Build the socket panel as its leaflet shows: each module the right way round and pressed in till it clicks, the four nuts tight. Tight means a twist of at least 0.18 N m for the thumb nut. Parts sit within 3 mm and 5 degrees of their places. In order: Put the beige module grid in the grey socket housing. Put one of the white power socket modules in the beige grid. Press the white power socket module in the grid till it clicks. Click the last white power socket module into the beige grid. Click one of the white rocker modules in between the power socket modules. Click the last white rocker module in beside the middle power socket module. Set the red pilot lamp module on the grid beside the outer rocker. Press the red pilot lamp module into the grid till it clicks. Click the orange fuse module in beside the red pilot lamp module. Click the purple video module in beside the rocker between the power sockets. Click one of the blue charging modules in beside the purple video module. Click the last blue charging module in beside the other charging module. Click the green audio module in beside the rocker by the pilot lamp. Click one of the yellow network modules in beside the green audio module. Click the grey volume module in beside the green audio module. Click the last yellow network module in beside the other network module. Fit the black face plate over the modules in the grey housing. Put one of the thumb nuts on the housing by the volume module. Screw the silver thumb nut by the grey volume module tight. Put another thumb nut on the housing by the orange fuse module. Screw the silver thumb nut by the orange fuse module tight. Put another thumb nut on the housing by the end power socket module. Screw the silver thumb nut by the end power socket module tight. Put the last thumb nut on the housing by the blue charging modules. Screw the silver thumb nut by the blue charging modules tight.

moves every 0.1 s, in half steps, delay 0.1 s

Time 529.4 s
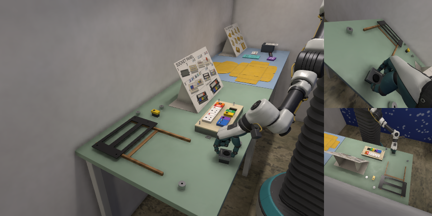C529 R554642409500600500407500536024t515519624i514573625m507544567r490541559l479540554e638567446

R502460498i505470490m500501498r499501498l500501498
R502448500
R504438509498504500500
R507436522498508500500
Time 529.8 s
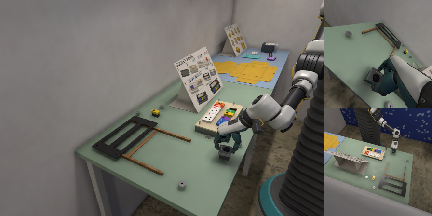C529 R554636409499600500407499536024t515520624i514573625m507545564r490542556l478541551e641570447

R510444545496514499500
R515458571494520499500
R518470586492524500500
R519474588492522500500
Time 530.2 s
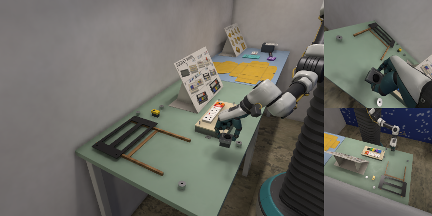C529 R555626417499600497410501544024t515520624i514573625m507545564r490542556l478541551e645576453

R521478591492520500500
R523482589492516500500
R527486590493514503500
R532490587493512503500
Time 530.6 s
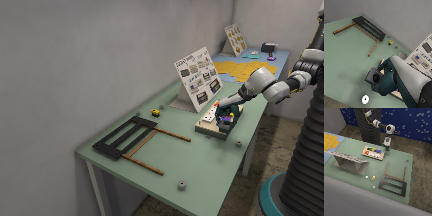C529 R559622434498600491417504555024t515520624i514573625m507545564r490542556l478541551e650583466

R536494586495508503500
R538496586498506502500
R538496586500502502500
R536494586502502502500
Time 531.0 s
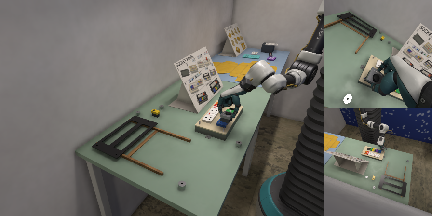C529 R565621451495599487420504560024t515520624i514573625m507545564r490542556l478541551e656589482

R537494582503500503500t501529492m500500499r500501500
R540492580505498503500
R542494579506496501500
R542496577508494500500
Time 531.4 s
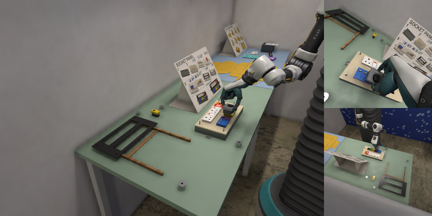C529 R572620467493599489420502560024t514520624i514573625m507545563r490542556l478541551e662590500

R539500572511494498500
R537504565511494496500
R532510558511494494500
R528516549510494492500
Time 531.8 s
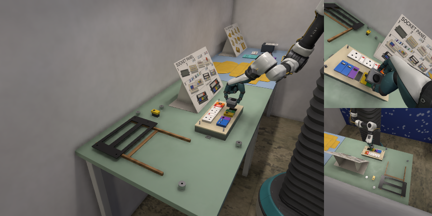C529 R580620482494600494418499557024t513520624i514573625m507545563r490543556l478541551e667586519

R520522537508496493500
R514528528505498495500
R507530514
R503530505
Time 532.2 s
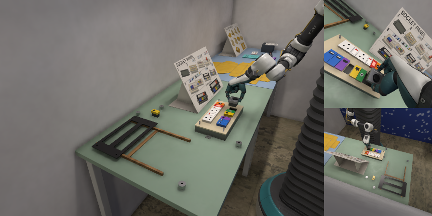C529 R585625491499600499416499555024t513520624i514573625m507545563r490543556l478541551e669582528

R502524498
R502518498
R500508498
R500502498
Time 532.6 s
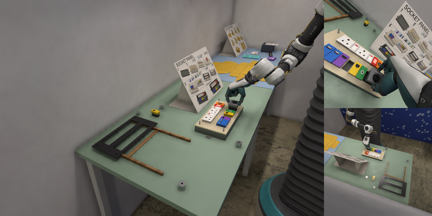C529 R585630492499600500416499555024t513520624i514573625m507545563r490543556l478541551e671582527

hold
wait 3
R499498496
hold
hold
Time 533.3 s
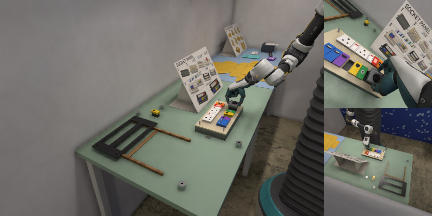C529 R585631492499600500416499555024t513520624i514573625m507545563r490543556l478541551e671583527

hold
R498498498
R499500496
R497500495498500500500
R497502495498500502500
